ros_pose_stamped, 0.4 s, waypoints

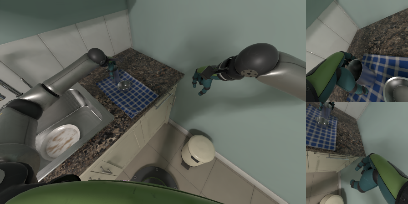R 471 -129 195, 0 0 -100, 91 42 0, 18, tips 15 24 124, 15 70 125, 7 44 74, -10 40 66, -22 39 60. L 662 361 85, 12 10 -99, -97 -21 -14, 87, tips 16 4 125, 21 -98 125, 4 -99 125, -13 -96 122, -27 -94 107. Camera 123 11 533, 59 9 -80, 15 -99 0
right_pose: {position: {x: 0.4715, y: -0.1289, z: 0.1952}, orientation: {x: 0.537, y: 0.844, z: 0.000, w: 0.002}}
right_gripper: {position: 0.0184}
right_thumb: {thumb_x: 0.0150, thumb_y: 0.0236, thumb_z: 0.1243}
right_index: {index_x: 0.0154, index_y: 0.0702, index_z: 0.1251}
right_middle: {middle_x: 0.0067, middle_y: 0.0437, middle_z: 0.0736}
right_ring: {ring_x: -0.0103, ring_y: 0.0399, ring_z: 0.0658}
right_little: {little_x: -0.0217, little_y: 0.0393, little_z: 0.0597}
left_pose: {position: {x: 0.6622, y: 0.3607, z: 0.0849}, orientation: {x: -0.779, y: 0.623, z: -0.016, w: 0.077}}
left_gripper: {position: 0.0870}
left_thumb: {thumb_x: 0.0155, thumb_y: 0.0035, thumb_z: 0.1246}
left_index: {index_x: 0.0211, index_y: -0.0982, index_z: 0.1254}
left_middle: {middle_x: 0.0036, middle_y: -0.0988, middle_z: 0.1253}
left_ring: {ring_x: -0.0131, ring_y: -0.0960, ring_z: 0.1218}
left_little: {little_x: -0.0273, little_y: -0.0941, little_z: 0.1073}

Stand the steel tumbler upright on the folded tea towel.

right_gripper: {position: 0.0186}
right_thumb: {thumb_x: 0.0150, thumb_y: 0.0235, thumb_z: 0.1240}
right_index: {index_x: 0.0153, index_y: 0.0700, index_z: 0.1250}
right_middle: {middle_x: 0.0066, middle_y: 0.0439, middle_z: 0.0732}
right_ring: {ring_x: -0.0104, ring_y: 0.0398, ring_z: 0.0658}
right_little: {little_x: -0.0211, little_y: 0.0395, little_z: 0.0591}
left_pose: {position: {x: 0.6623, y: 0.3606, z: 0.0926}, orientation: {x: -0.779, y: 0.623, z: -0.016, w: 0.077}}
left_gripper: {position: 0.0914}
left_thumb: {thumb_x: 0.0148, thumb_y: 0.0072, thumb_z: 0.1245}
left_index: {index_x: 0.0210, index_y: -0.1010, index_z: 0.1252}
left_middle: {middle_x: 0.0036, middle_y: -0.0998, middle_z: 0.1253}
left_ring: {ring_x: -0.0123, ring_y: -0.1002, ring_z: 0.1216}
left_little: {little_x: -0.0282, little_y: -0.0996, little_z: 0.1044}
